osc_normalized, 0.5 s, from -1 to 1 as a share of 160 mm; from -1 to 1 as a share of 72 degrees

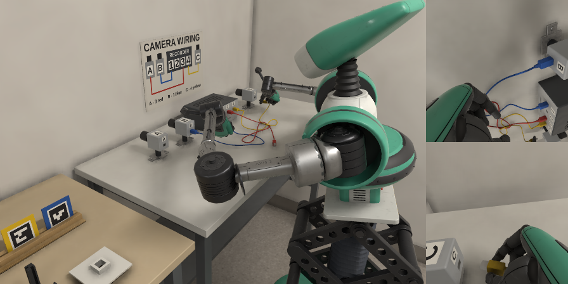R 432 -684 50, 51 -39 -76, -60 -80 1, 5, tips 15 33 124, 16 60 125, 6 44 64, -10 41 57, -22 41 52. L 479 -167 135, 9 -100 -2, 6 -1 100, 15, tips 15 -26 124, 15 -68 125, 6 -43 74, -10 -40 66, -22 -40 60. Base. Camera 97 966 612, 31 -85 -43, -94 -35 0

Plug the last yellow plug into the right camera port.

[0.010, -0.008, 0.015, -0.013, 0.008, 0.028, 1.00, -0.006, 0.006, -0.004, -0.004, -0.008, -0.003, 0.000, 0.000, 0.000, -0.006, 0.009, -0.009, 0.000, 0.000, 0.000, 0.000, 0.000, 0.000, 0.000, 0.000, 0.000, 0.70, 0.000, 0.000, 0.000, 0.000, 0.000, 0.000, 0.000, 0.000, 0.000, 0.000, 0.000, 0.000, 0.000, 0.000, 0.000, 0.000, 0.000, 0.000]
